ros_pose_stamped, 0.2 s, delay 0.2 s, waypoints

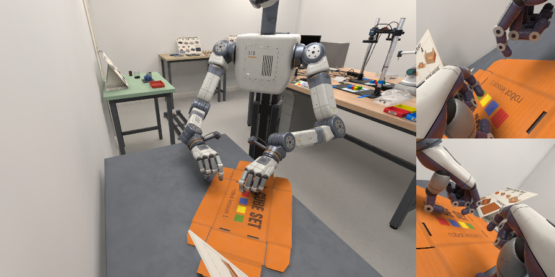R 692 45 886, 41 51 -76, 45 61 65, 45, tips 5 4 118, 15 86 119, 6 44 74, -10 40 66, -21 39 60. L 694 153 869, 49 -10 -87, -84 21 -50, 21, tips 10 -23 106, 17 -72 108, 6 -44 75, -10 -40 66, -22 -39 60. Camera 1233 314 1367, -77 -43 -47, -48 88 -1
right_pose: {position: {x: 0.6918, y: 0.0449, z: 0.8862}, orientation: {x: 0.295, y: 0.890, z: 0.326, w: 0.123}}
right_gripper: {position: 0.0453}
right_thumb: {thumb_x: 0.0052, thumb_y: 0.0044, thumb_z: 0.1185}
right_index: {index_x: 0.0151, index_y: 0.0858, index_z: 0.1191}
right_middle: {middle_x: 0.0062, middle_y: 0.0436, middle_z: 0.0743}
right_ring: {ring_x: -0.0097, ring_y: 0.0401, ring_z: 0.0662}
right_little: {little_x: -0.0215, little_y: 0.0391, little_z: 0.0597}
left_pose: {position: {x: 0.6935, y: 0.1534, z: 0.8685}, orientation: {x: -0.595, y: 0.761, z: -0.197, w: 0.168}}
left_gripper: {position: 0.0206}
left_thumb: {thumb_x: 0.0100, thumb_y: -0.0225, thumb_z: 0.1060}
left_index: {index_x: 0.0168, index_y: -0.0724, index_z: 0.1075}
left_middle: {middle_x: 0.0061, middle_y: -0.0439, middle_z: 0.0748}
left_ring: {ring_x: -0.0099, ring_y: -0.0404, ring_z: 0.0661}
left_little: {little_x: -0.0216, little_y: -0.0388, little_z: 0.0600}

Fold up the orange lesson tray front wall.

right_pose: {position: {x: 0.6882, y: 0.0593, z: 0.8864}, orientation: {x: 0.296, y: 0.883, z: 0.344, w: 0.115}}
right_gripper: {position: 0.0284}
right_thumb: {thumb_x: 0.0306, thumb_y: 0.0173, thumb_z: 0.1146}
right_index: {index_x: 0.0151, index_y: 0.0860, index_z: 0.1191}
right_middle: {middle_x: 0.0060, middle_y: 0.0436, middle_z: 0.0742}
right_ring: {ring_x: -0.0097, ring_y: 0.0395, ring_z: 0.0662}
right_little: {little_x: -0.0205, little_y: 0.0392, little_z: 0.0597}
left_pose: {position: {x: 0.6954, y: 0.1505, z: 0.8449}, orientation: {x: -0.601, y: 0.755, z: -0.205, w: 0.165}}
left_gripper: {position: 0.0278}
left_thumb: {thumb_x: 0.0264, thumb_y: -0.0156, thumb_z: 0.1074}
left_index: {index_x: 0.0164, index_y: -0.0720, index_z: 0.1080}
left_middle: {middle_x: 0.0061, middle_y: -0.0434, middle_z: 0.0747}
left_ring: {ring_x: -0.0100, ring_y: -0.0405, ring_z: 0.0654}
left_little: {little_x: -0.0204, little_y: -0.0389, little_z: 0.0600}
